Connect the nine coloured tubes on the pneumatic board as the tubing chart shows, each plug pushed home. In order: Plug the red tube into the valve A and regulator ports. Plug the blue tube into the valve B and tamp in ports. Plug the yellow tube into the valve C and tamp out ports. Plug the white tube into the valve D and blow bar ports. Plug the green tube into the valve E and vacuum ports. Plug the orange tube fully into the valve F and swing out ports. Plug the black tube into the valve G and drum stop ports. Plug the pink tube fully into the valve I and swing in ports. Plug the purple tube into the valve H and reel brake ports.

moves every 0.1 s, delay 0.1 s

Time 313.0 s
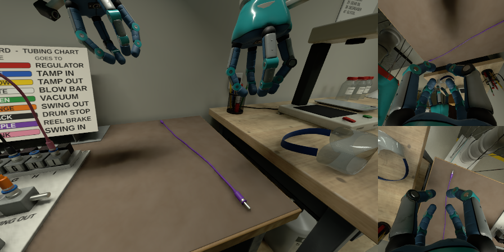C525 R530510309511598485402513513032t500477623i523500623m500523623r477500623e584431284 L467495318538593497439527575032t500522623i523500623m500477623r477500623e390474284 E500525

B506472501
hold
hold
hold
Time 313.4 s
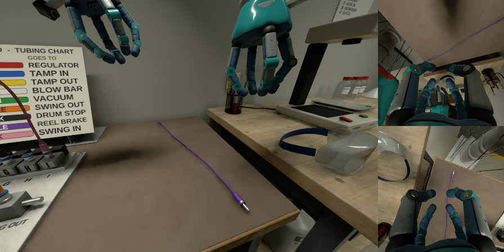C525 R530509308511598485402513513032t500477623i523500623m500523623r477500623e584431284 L467495317538593497439527575032t500522623i523500623m500477623r477500623e390474284 E500525

L500499499
hold
hold
R499503498498501499500 L500502503501502502500 B500500500
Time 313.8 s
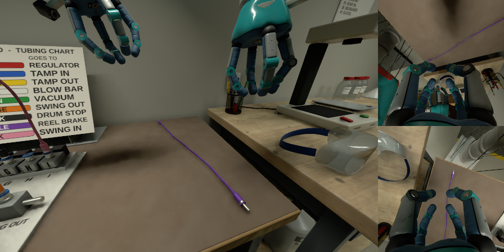C525 R530510309511598485402513513032t500477623i523500623m500523623r477500623e584431284 L467495318538593497439527575032t500522623i523500623m500477623r477500623e390474284 E500525

R498508495496501497500 L501505507502504504500
R498514490493503496500 L503508510503508507500
R496520491490503494500 L501513517504510510500
R496525492488504493500 L500517522504511511500
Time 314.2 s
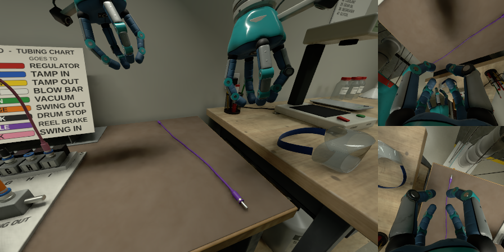C525 R529516306517595474403521515032t500477623i523500623m500523623r477500623e579436288 L467499323528596497445518582032t500522623i523500623m500477623r477500623e396473287 E500525

R495526488488504493500 L501516521505512511500
R496526485488504493500e479525512 L503515519505513512500
R497526487488505492500e479525510 L504516520505513512500
R496527489487505492500e479530510 L503518523505513512500
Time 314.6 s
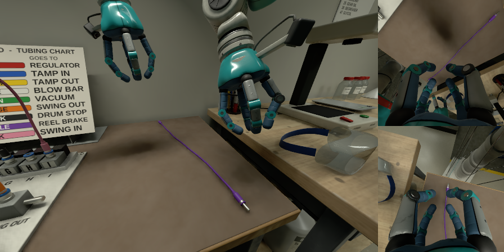C525 R528527300525586456408535516032t500477623i523500623m500523623r477500623e570447293 L468507333511599500460504592032t500522623i523500623m500477623r477500623e406472292 E500525

R496527488487504493500e483533509 L502518523506512512500
R496526487488504493500e483533507 L502517521506512512500
R497526487488504493500e482534505 L502515519506512512500
R497527489489504494500e484534503 L501514518505511511500
